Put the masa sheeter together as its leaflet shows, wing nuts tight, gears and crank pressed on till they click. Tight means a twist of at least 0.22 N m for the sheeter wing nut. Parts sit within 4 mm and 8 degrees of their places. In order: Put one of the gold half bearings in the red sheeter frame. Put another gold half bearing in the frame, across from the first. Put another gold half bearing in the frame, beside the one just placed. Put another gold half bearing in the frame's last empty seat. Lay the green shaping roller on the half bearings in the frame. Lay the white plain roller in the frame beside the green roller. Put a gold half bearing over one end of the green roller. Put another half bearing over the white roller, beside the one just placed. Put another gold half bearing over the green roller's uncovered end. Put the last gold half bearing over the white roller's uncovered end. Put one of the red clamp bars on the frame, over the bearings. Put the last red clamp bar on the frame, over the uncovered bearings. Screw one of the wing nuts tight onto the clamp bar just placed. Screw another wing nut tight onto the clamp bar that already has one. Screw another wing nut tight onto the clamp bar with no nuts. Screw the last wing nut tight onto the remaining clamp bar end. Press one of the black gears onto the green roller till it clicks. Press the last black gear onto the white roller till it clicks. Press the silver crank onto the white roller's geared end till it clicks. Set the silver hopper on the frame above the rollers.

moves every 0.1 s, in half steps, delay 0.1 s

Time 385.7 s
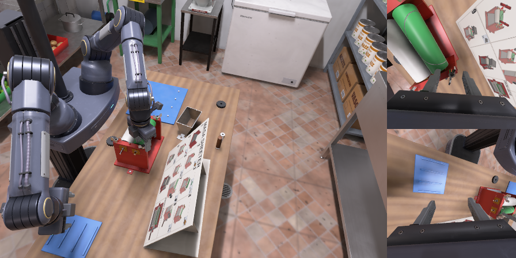C547 R425684333497591542494458590072e412598378 L470695405500600500582500442049e452605475

L497498503500396500500
L499498504500396500500
L499498504500396500500
L500498502500394500500
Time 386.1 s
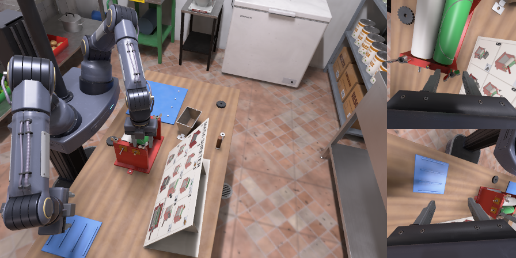C547 R425684333497591542494458590072e412598378 L470695405500600500599500516049e446603473

L498498501500394500500
L500500502500396500500
L499500504500394500500
L499498504500394500500
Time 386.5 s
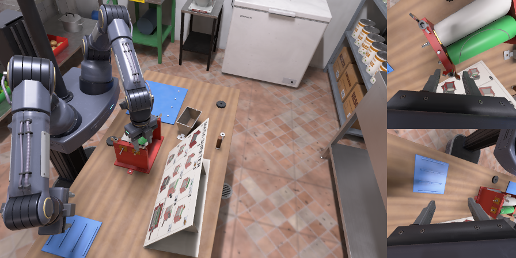C547 R425684333497591542494458590072e412598378 L470695405500600500558500582049e440602469

L498498501500396500500
L500498502500396498500
L500498502500396498500
L498498501500396500500
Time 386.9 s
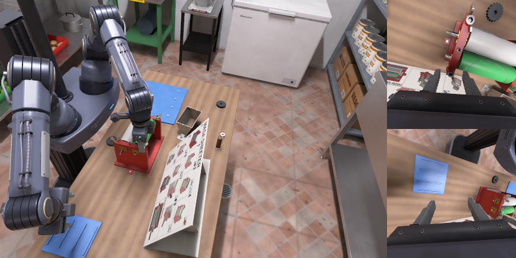C547 R425684333497591542494458590072e412598378 L470695405500600501483499598049e433601466

L497498503498396500500
L499498504498398500500
L499500504500396500500
L500500502500396500500
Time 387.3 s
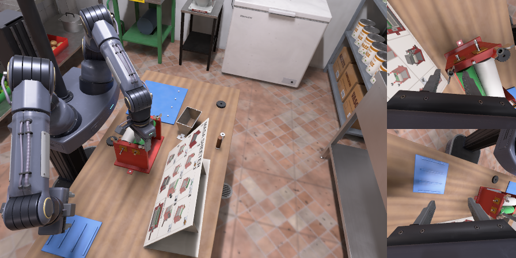C547 R425684333497591542494458590072e412598379 L470694405500600500418500558049e427602462

L498498501500396500500
L499498504500396500500
L499500504500398500500
L500498502500416500500
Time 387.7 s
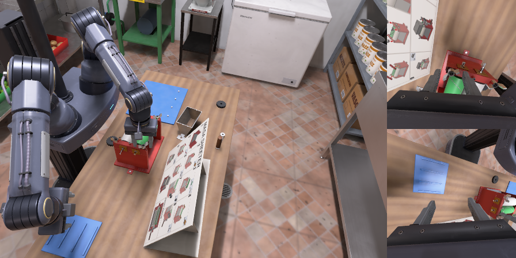C547 R425684333497591542494458590072e412598378 L470695405500600500401500483049e421604458

L500498502500440498500
L498498501500468498500
L497500503500490500500
hold
